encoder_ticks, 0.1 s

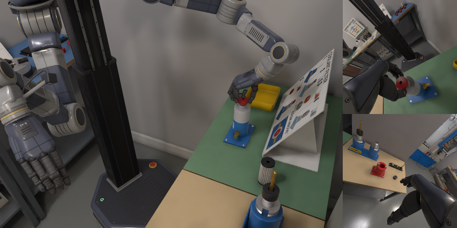R joints 25 37 17 109 15 -115 -31, 443 -393 329, 0 0 -100, 100 0 0, 96, tips 15 -12 123, 21 106 124, 4 106 125, -13 107 122, -28 104 102. L joints 40 71 -89 51 99 -107 -138, 467 287 179, 0 0 -100, 88 48 0, 32, tips 14 -22 125, 24 -69 126, 6 -69 126, -10 -40 66, -21 -39 60. Torso joints 715. Base. Camera 992 -455 838, -62 47 -63, 65 75 -7
2337,2471,2236,3289,2219,735,1694,96,15,-12,123,21,106,124,4,106,125,-13,107,122,-28,104,102,2507,2861,1034,2628,3175,830,477,32,14,-22,125,24,-69,126,6,-69,126,-10,-40,66,-21,-39,60,715,0,0,2048

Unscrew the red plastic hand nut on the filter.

2337,2470,2236,3289,2219,735,1694,96,15,-12,123,21,106,124,4,106,125,-13,107,122,-28,104,102,2598,2830,1071,2685,3215,916,703,17,16,-32,122,24,-67,125,6,-68,125,-10,-40,64,-21,-39,58,715,0,0,2048
